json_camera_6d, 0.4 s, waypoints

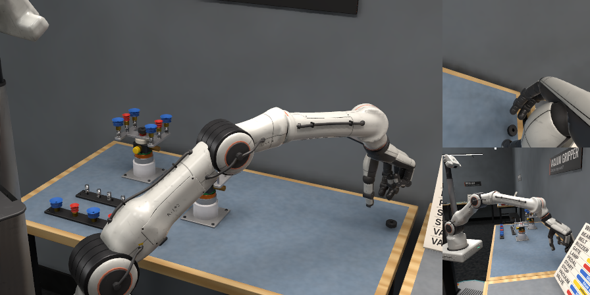R 438 134 1732, -3 91 40, 74 -25 62, 53, tips 22 28 177, 34 102 178, 9 103 178, -14 57 94, -30 55 85. Camera 917, 1 -91 -41
{"arm": {"position": [0.438, 0.134, 1.732], "rotation": [-0.670, -0.316, 0.672, 0.742, -0.252, 0.621], "gripper": 0.053, "thumb": [0.022, 0.028, 0.177], "index": [0.034, 0.102, 0.178], "middle": [0.009, 0.103, 0.178], "ring": [-0.014, 0.057, 0.094], "little": [-0.030, 0.055, 0.085]}}

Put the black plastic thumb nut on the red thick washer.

{"arm": {"position": [0.476, 0.173, 1.745], "rotation": [-0.650, -0.320, 0.689, 0.760, -0.252, 0.599], "gripper": 0.044, "thumb": [0.021, 0.033, 0.176], "index": [0.034, 0.101, 0.177], "middle": [0.009, 0.101, 0.177], "ring": [-0.014, 0.057, 0.090], "little": [-0.030, 0.056, 0.081]}}
